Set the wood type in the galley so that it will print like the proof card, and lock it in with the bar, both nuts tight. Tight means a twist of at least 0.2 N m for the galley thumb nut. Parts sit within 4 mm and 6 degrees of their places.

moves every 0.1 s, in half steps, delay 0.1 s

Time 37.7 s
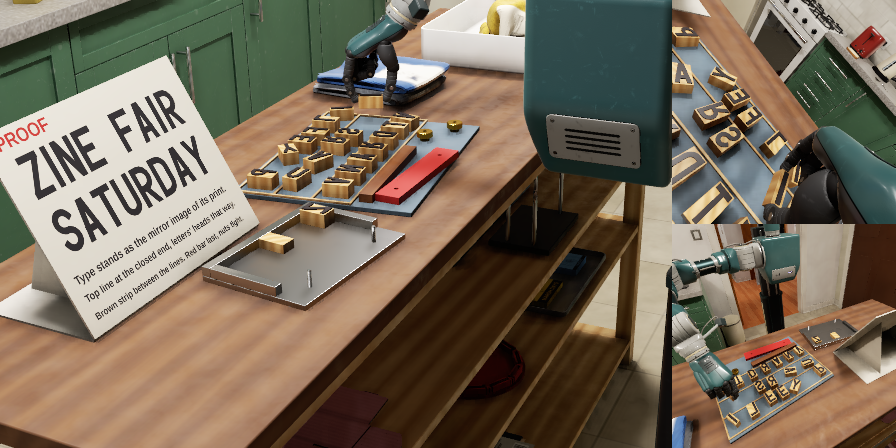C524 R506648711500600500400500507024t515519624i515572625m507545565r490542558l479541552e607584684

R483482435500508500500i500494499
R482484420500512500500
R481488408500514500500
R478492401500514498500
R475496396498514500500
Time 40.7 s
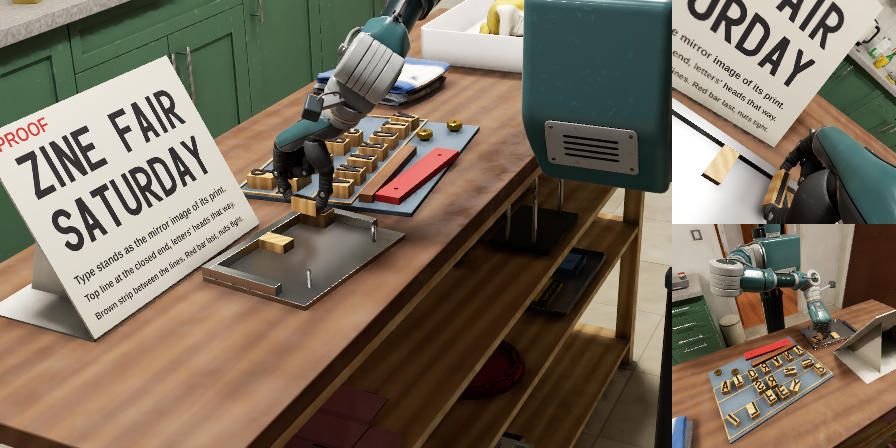C524 R482651607500600500417500556024t515520624i515572625m507545566r490542558l478541553e537582666

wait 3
R502502498500502500500
R502506498
R502512498
R502514498
R500516498
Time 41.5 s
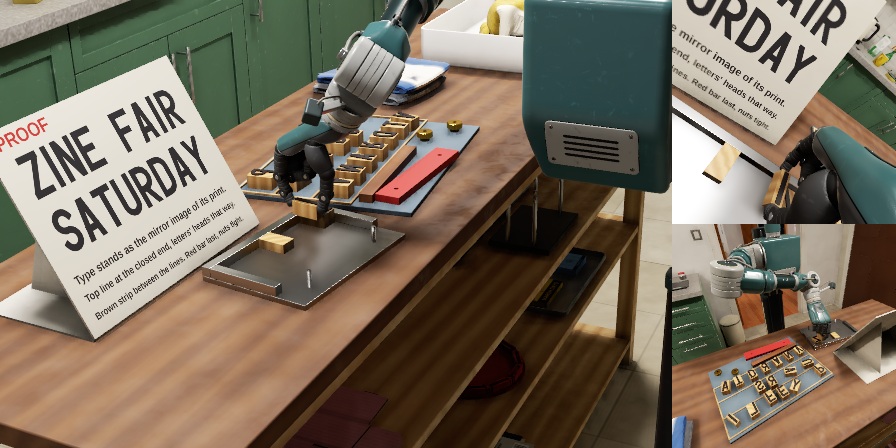C524 R482653607500600500417500556024t515520624i515572625m507545566r490542558l478541553e537583666

R498514498
R498512498
R500508498
R502504500
R503502503
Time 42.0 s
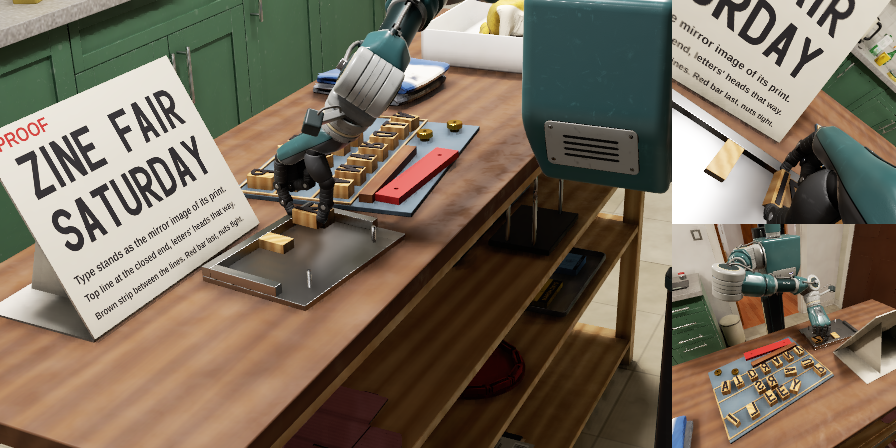C524 R482656608500600499417500556024t515520624i515572625m507545566r490542558l478541553e536585666

hold
R504502501
R502502500
hold
hold
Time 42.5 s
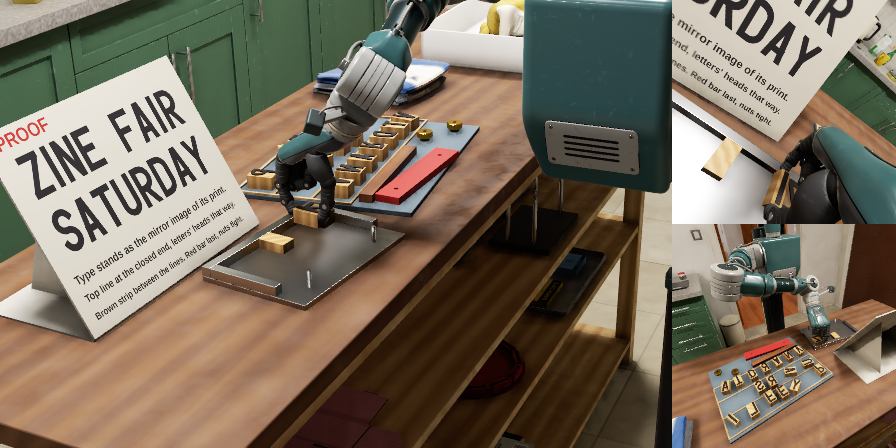C524 R482656608499600500417500556024t515519624i515572625m507545566r490542558l478541553e537585667

R502502500
hold
R502502500
R502502500t500505499i500496499
Rt500502500i500499500
Rt500499500i500501500
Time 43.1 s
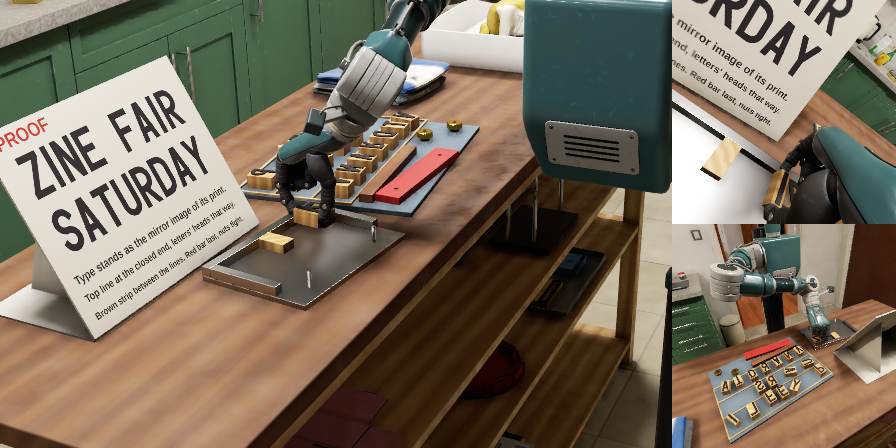C524 R482656609499600500417500556024t515519624i515572625m507545566r490542558l478541553e537585667

Rt500499500i500502500
Rt500498500i500503500
Rt500498500i500503500
Rt500497500i500505500
Ri500505501
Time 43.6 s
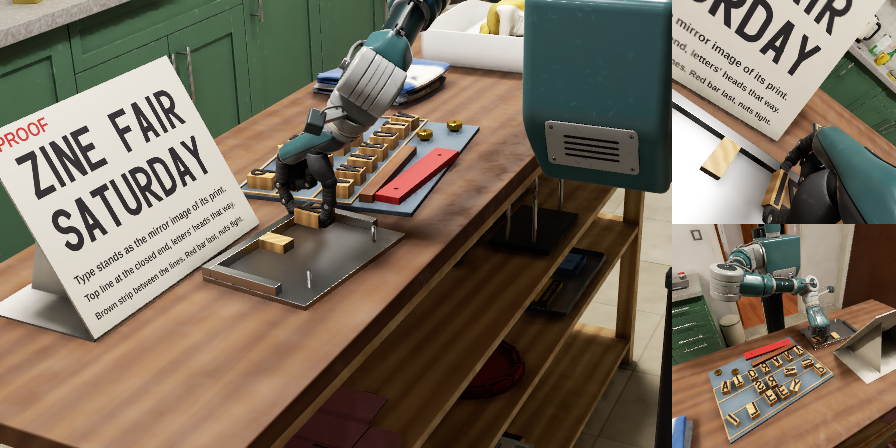C524 R482656609499600500417500556028t515516624i515574625m507545566r490542558l478541553e537585667

Rt500499500i499505501
Ri499505501
hold
Ri500504500
hold
R500504498500500498500
hold
R500502498
R500500498i500502500
R502494498
R502484498e503486503
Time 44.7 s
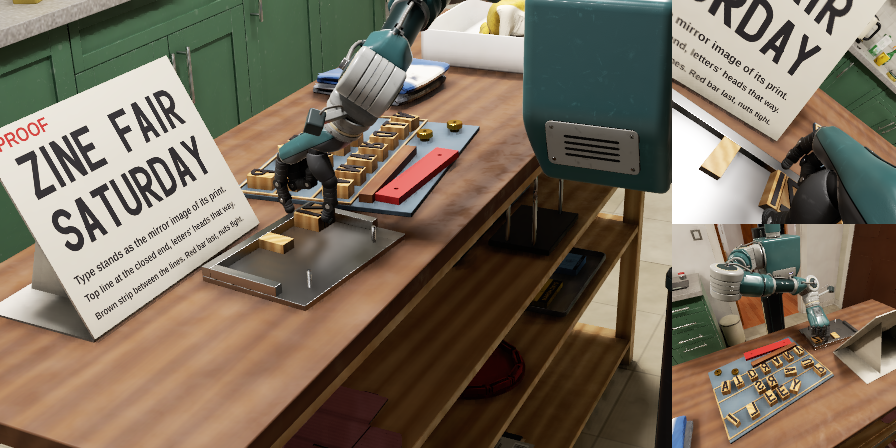C524 R482656609500600500417500556033t515515624i515579625m507545566r490542558l478541553e537585667

R500474498i500499500m500499504r500500502l500500502
R500468498m500499505r500500504l500500503
R500468500m500500506l501498505
R501468504i500499500m500500504r500500503l501498503
R506474510500498500500t500501500m499500503r500500502l501499503
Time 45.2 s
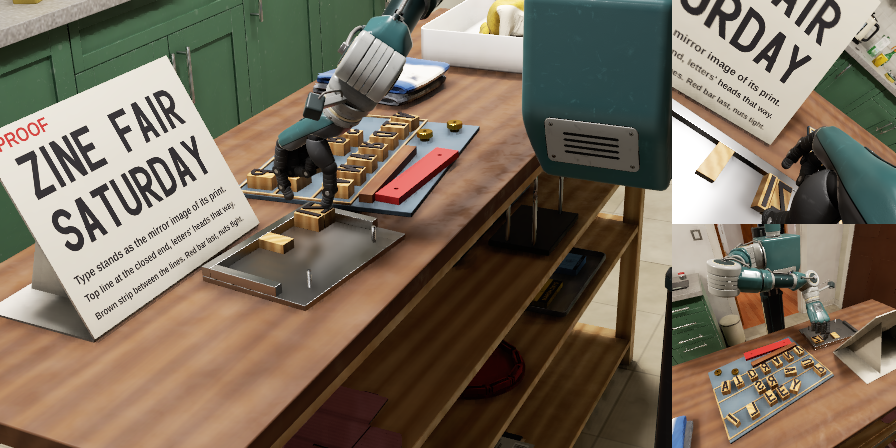C524 R482649609500600500417500556032t515515624i515579625m507544572r490542562l479540557e539580668

R512478521500496500500r500500502
R517482536500494500500m500500501e549482531
R521490552500490500500r500499502
R529496566500488500500
R532498579500488500500e600498548
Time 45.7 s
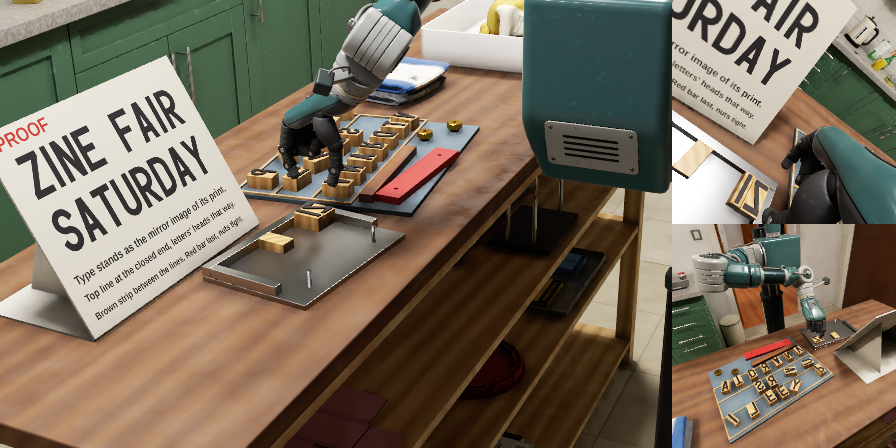C524 R486645618500600500414500552031t515515624i515579625m506544574r490541565l479539559e552578676

R535498583500486500500
R533498583502486500500
R534500577500486500500
R528502570500488500500
R522506560500488500500e579504511
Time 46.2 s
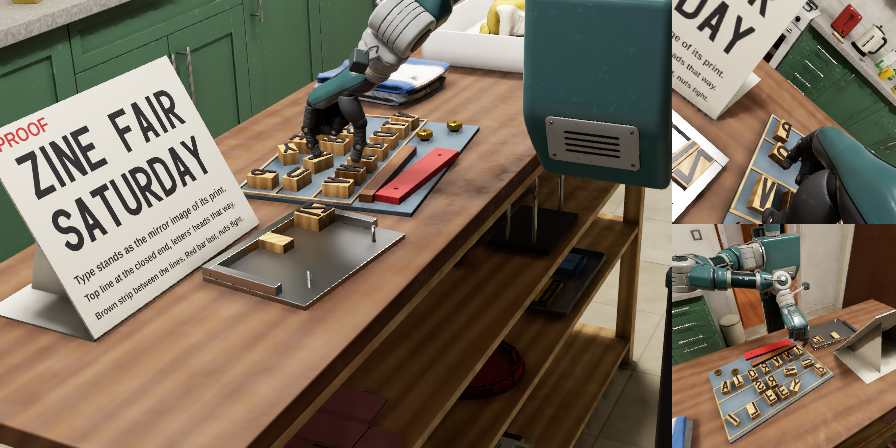C524 R494645639500600500409500541031t515515624i515579625m506544574r490541566l479539559e578578684

R517514545502492500500
R512520531500494500500
R508524518
R502526509500498500500
R500522500
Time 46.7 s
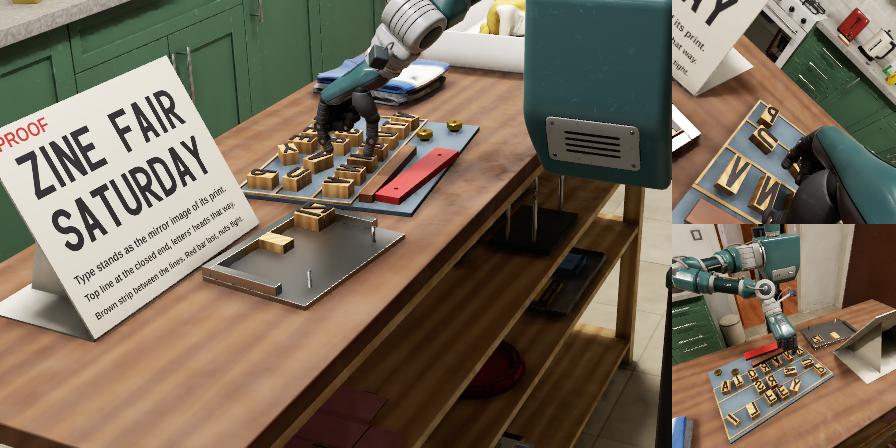C524 R497649649501600499407501536031t515515624i515579625m506544574r490541566l479539559e587581685

R501518496
R503510497
hold
R500500498
hold
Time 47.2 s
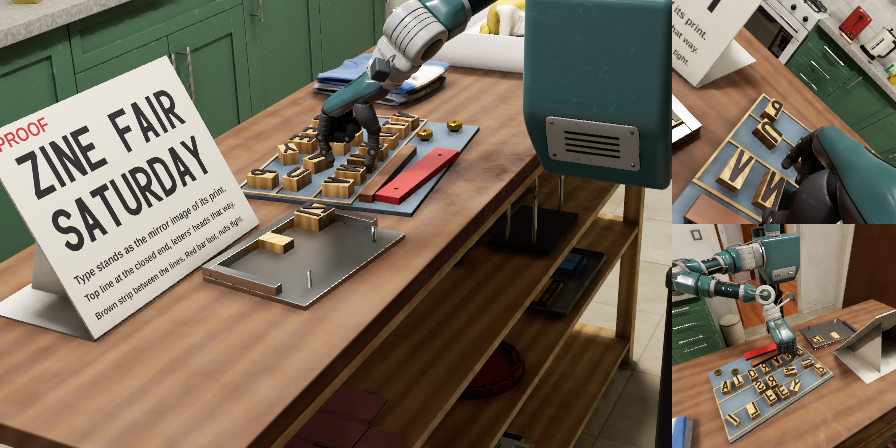C524 R497653649500600500407500536031t515515624i515579625m506544574r490541566l479539559e586582685

hold
R500502498
R500506498
R502512498
R502512498
R500512498
R500508498
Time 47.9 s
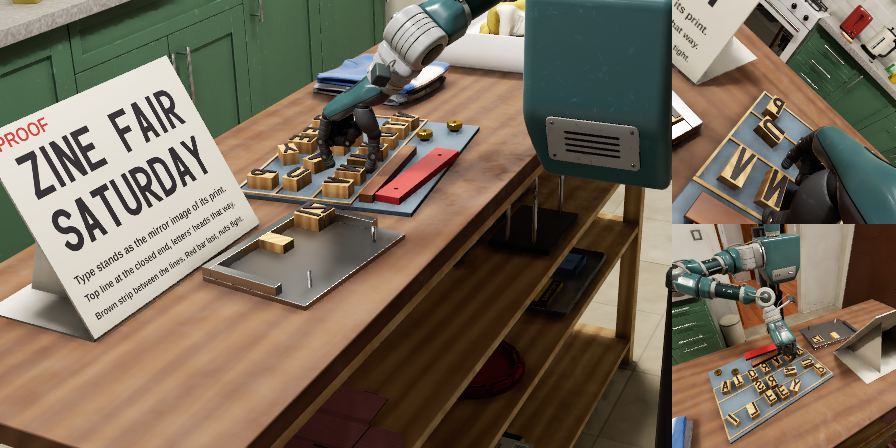C524 R497655649500600500407500536031t515515624i515579625m506544574r490541566l479539559e586583685

R501508496
R501504496
hold
hold
Rt500505500i500495500
hold
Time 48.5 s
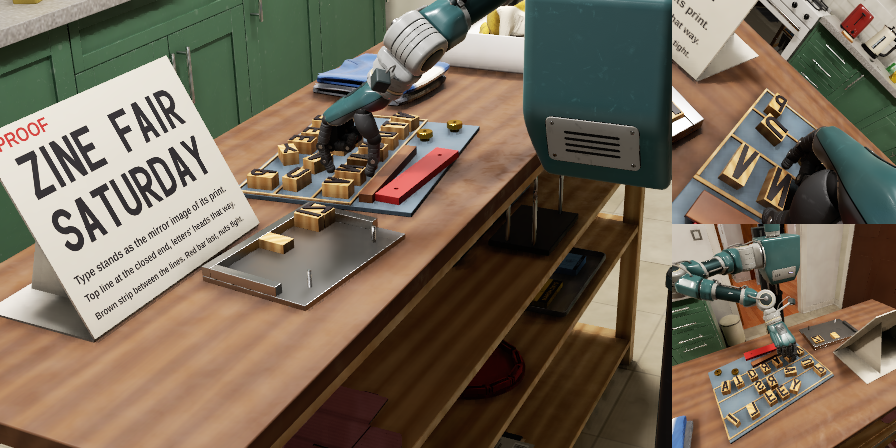C524 R497657649500600500407500536031t515516624i515578625m506544574r490541566l479539559e586584685

Rt500505500i500495500
Rt500504500i500494500
Rt500502500i500497500
Rt501506499i501493499m500500499r500500499l500500499
Rt501511498i502489498m500500497r500500497l500500497
hold
Rt500513497i501487497m500500497r500500497l501501497
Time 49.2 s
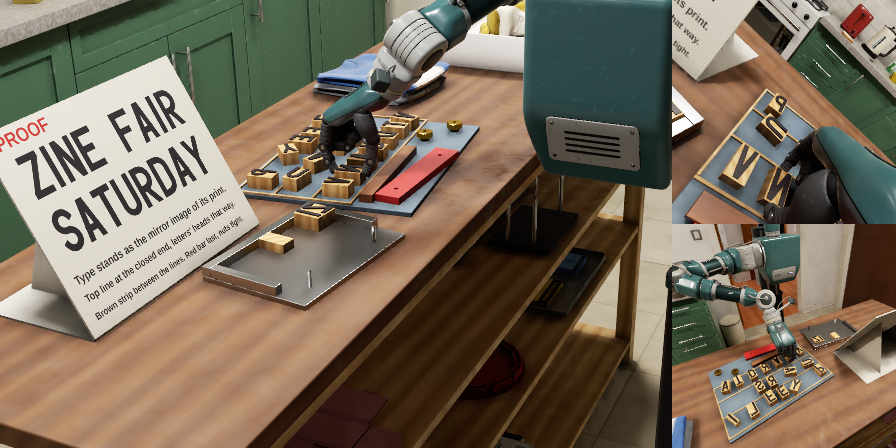C524 R497657649500600500407500536023t515520624i516573626m506544572r490541564l479539557e586584685

Rt501512498m500500497r500500497
Rm500500497l501501498
Rm500500497r500500497l500500498
hold
Rm500500497r500501497l500500498
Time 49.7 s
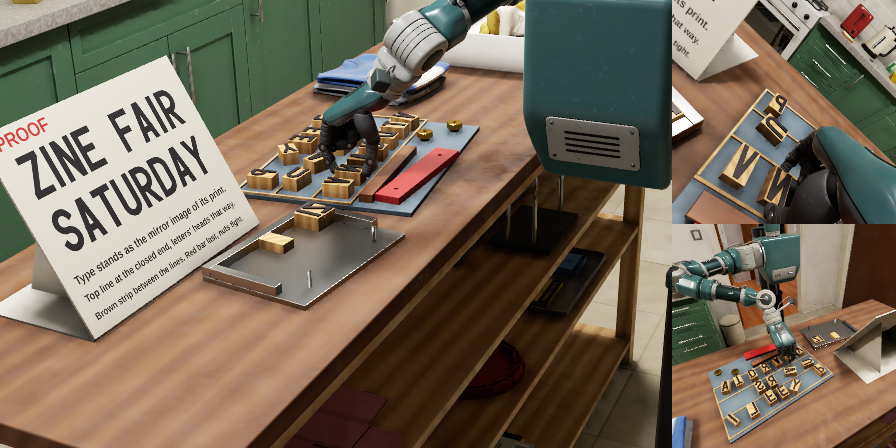C524 R497657649500600500407500536023t515520624i515572625m507544567r490541559l479540554e586584685

R501496496
R501490496m500500497r500501498l500501498
R501480496
R500472498e506484499
R501466496m500501499r500501499l500501499
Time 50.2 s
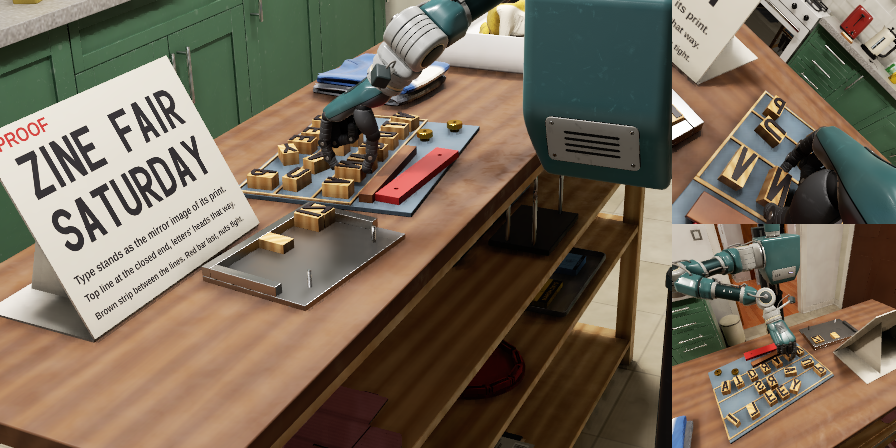C524 R497653649500600500407500536023t515520624i515572625m507544563r490542557l478541551e586582685

R501464494
R499466487500502500500
R494470480
R489476467500504500500
R483480455500506500500
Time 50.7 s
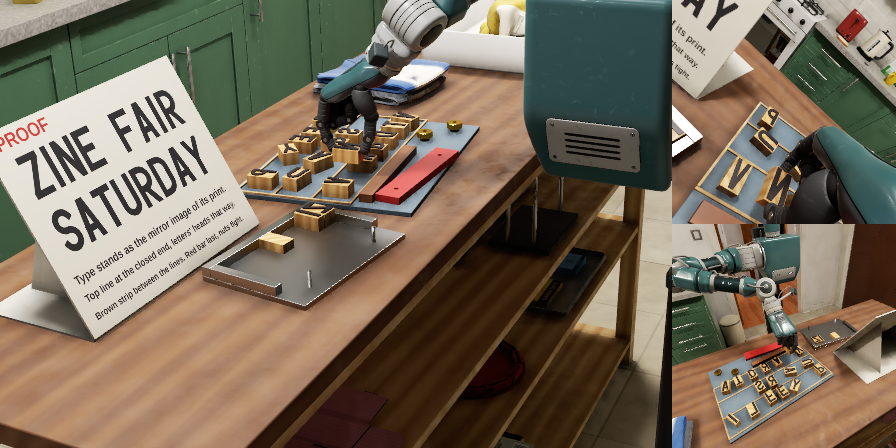C524 R496646646500600499407500537023t515520624i515572625m507545563r490542556l478542551e584579685

R476486440500508500500e431486489
R470492430502510500500
R470498422502512500500
R468500419500512500500
R469500417500512500500e399498464
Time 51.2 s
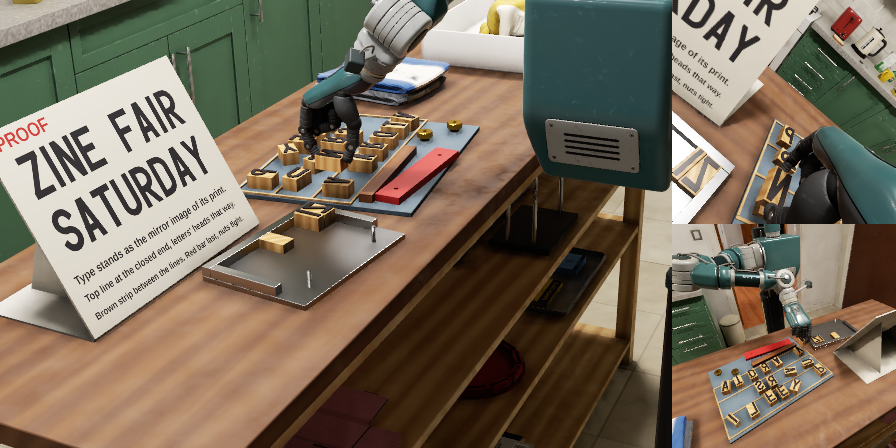C524 R489644629500600500411500545023t515520624i515572625m507545563r490542556l478542551e563577680

R471502416500512500500
R471502418500512500500
R474504423500510500500e415504449
R476506433500508500500
R480508442500508500500
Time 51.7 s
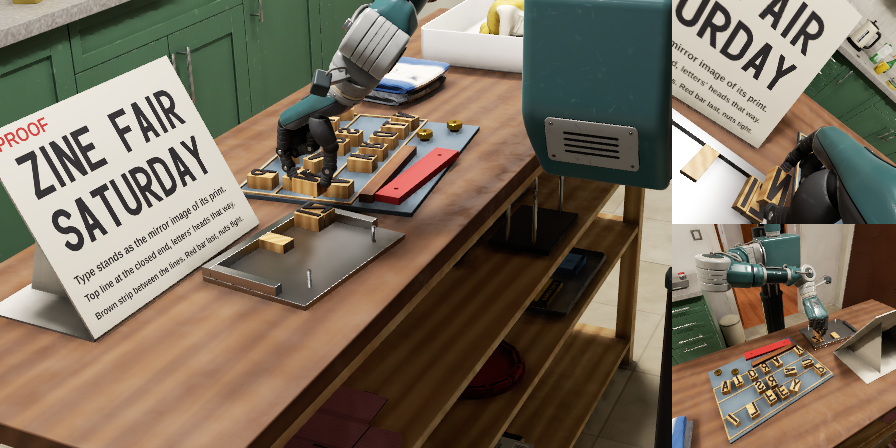C524 R482645610500600500415500553023t515520624i515572625m507545563r490542556l478542551e540577668

R485514458
R492516472500504500500
R497520487
R499518494
R499516496
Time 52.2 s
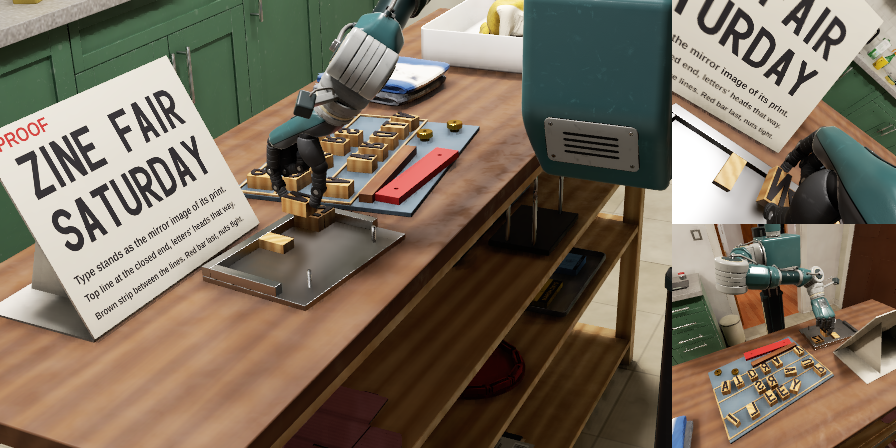C524 R480649604500600500417500556023t515520624i515572625m507545563r490542556l478542551e533581663

R499512496
hold
R500502498t500513498
hold
hold
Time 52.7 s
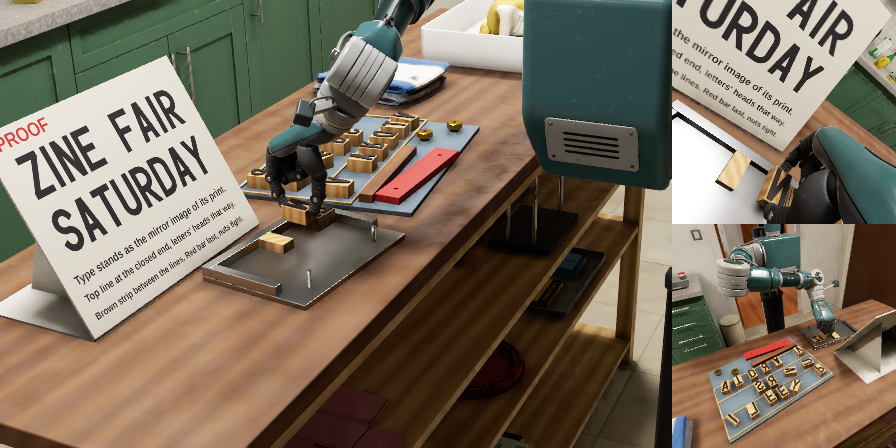C524 R479651604500600500417500556023t515520624i515572625m507545563r490542556l478542551e533582663

hold
R502502498
R502506498500498502500
R502510498
R500514498e500502500
R500514498
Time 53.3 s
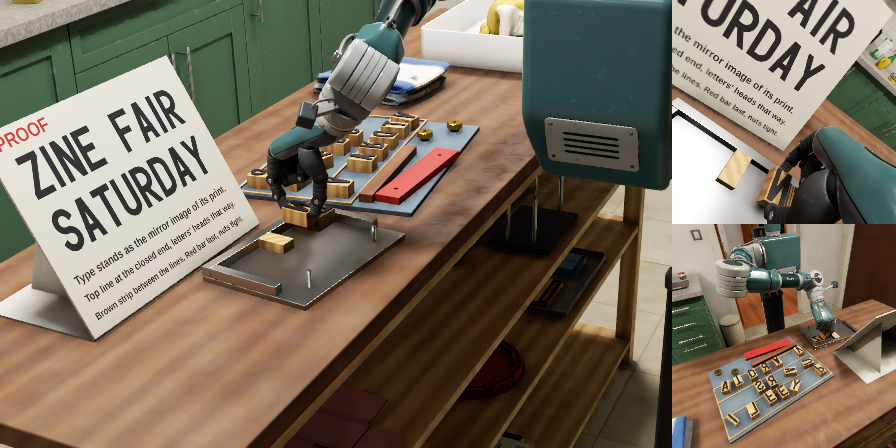C524 R480653604499600499417500555023t515520625i515572625m507545563r490542556l478542551e533583663

R500512498
R502508498
R502508500
R502506500
hold
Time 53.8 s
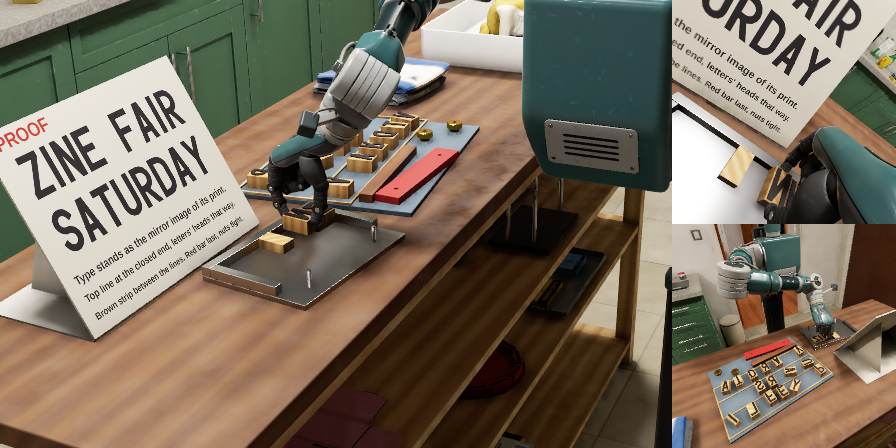C524 R480655604499600499417500555023t515520625i515572625m507545563r490542556l478542551e533584663

R502500500
R502500500
hold
R500500498t500510498i501491498
Rt500503500i500497500
